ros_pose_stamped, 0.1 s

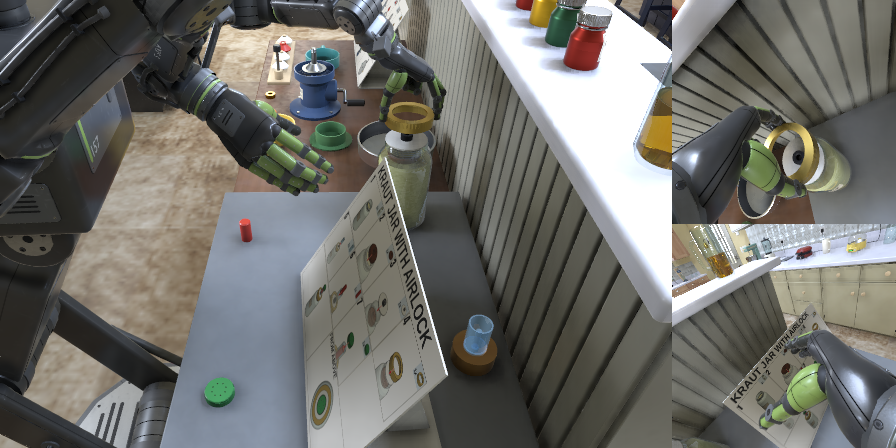R 396 -55 1143, 74 26 -62, 33 -95 0, 96, tips 15 -12 123, 21 106 124, 4 106 125, -13 107 122, -28 104 102. L 596 202 1055, 0 0 -100, -99 -11 0, 87, tips 15 4 124, 24 -98 125, 7 -98 125, -10 -43 56, -22 -42 51. Base. Camera 391 -694 1540, 5 76 -64, 100 -7 0
right_pose: {position: {x: 0.3962, y: -0.0548, z: 1.1434}, orientation: {x: -0.887, y: -0.149, z: -0.432, w: 0.072}}
right_gripper: {position: 0.0960}
right_thumb: {thumb_x: 0.0150, thumb_y: -0.0120, thumb_z: 0.1231}
right_index: {index_x: 0.0211, index_y: 0.1057, index_z: 0.1242}
right_middle: {middle_x: 0.0039, middle_y: 0.1062, middle_z: 0.1253}
right_ring: {ring_x: -0.0125, ring_y: 0.1067, ring_z: 0.1216}
right_little: {little_x: -0.0281, little_y: 0.1044, little_z: 0.1022}
left_pose: {position: {x: 0.5957, y: 0.2021, z: 1.0547}, orientation: {x: 0.745, y: -0.667, z: 0.001, w: 0.000}}
left_gripper: {position: 0.0874}
left_thumb: {thumb_x: 0.0146, thumb_y: 0.0042, thumb_z: 0.1242}
left_index: {index_x: 0.0238, index_y: -0.0982, index_z: 0.1254}
left_middle: {middle_x: 0.0067, middle_y: -0.0982, middle_z: 0.1253}
left_ring: {ring_x: -0.0102, ring_y: -0.0429, ring_z: 0.0559}
left_little: {little_x: -0.0219, little_y: -0.0416, little_z: 0.0507}
base: {forward: 0.0000, left: 0.0000, turn_left: 0.000}

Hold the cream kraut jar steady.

right_pose: {position: {x: 0.3964, y: -0.0551, z: 1.1435}, orientation: {x: -0.887, y: -0.149, z: -0.432, w: 0.071}}
left_pose: {position: {x: 0.5991, y: 0.1779, z: 1.0553}, orientation: {x: 0.730, y: -0.683, z: 0.001, w: 0.001}}
left_gripper: {position: 0.0727}
left_thumb: {thumb_x: 0.0155, thumb_y: -0.0189, thumb_z: 0.1253}
left_index: {index_x: 0.0217, index_y: -0.0857, index_z: 0.1266}
left_middle: {middle_x: 0.0063, middle_y: -0.0868, middle_z: 0.1253}
left_ring: {ring_x: -0.0106, ring_y: -0.0424, ring_z: 0.0557}
left_little: {little_x: -0.0211, little_y: -0.0407, little_z: 0.0512}
base: {forward: 0.0042, left: 0.0000, turn_left: 0.033}
